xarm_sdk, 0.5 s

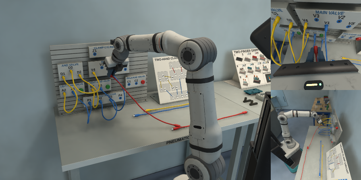R 531 -352 263, 46 -41 -78, -67 -74 0, 12. Base. Camera 149 679 606, 22 -90 -37, -97 -24 0
arm.set_servo_cartesian([531.3, -352.4, 263.0, -179.8, -38.4, -42.2])
arm.set_gripper_position(96)
base.move(0.0, 0.0, 0.0)

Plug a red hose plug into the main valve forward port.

arm.set_servo_cartesian([576.8, -388.4, 275.2, -179.9, -40.0, -53.8])
arm.set_gripper_position(0)
